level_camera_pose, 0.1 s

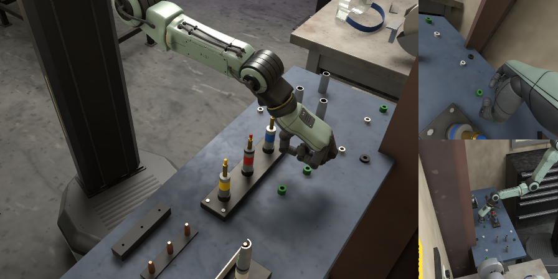R 223 711 656, -1 100 1, 92 2 -40, 17, tips 22 31 128, 23 81 130, 8 52 89, -14 48 80. Base. Camera 767, 0 70 71, 100 0 0
R556678414499600501592502460017t500500500i500500500m500500500r500500500 B500500500

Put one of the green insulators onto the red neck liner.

R559684414499600500593501463017t500499500r500500499
